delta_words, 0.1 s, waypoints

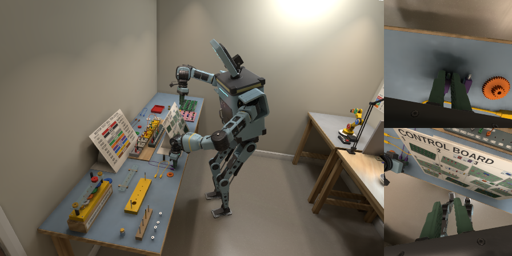R -31 637 1485, -2 98 -19, -38 17 91, 21. L -43 980 1174, 0 100 0, -26 0 -96, 11. Base. Camera 995, 4 49 87, 100 -8 0

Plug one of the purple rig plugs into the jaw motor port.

R open 9 L right 4 close 11 B500500500
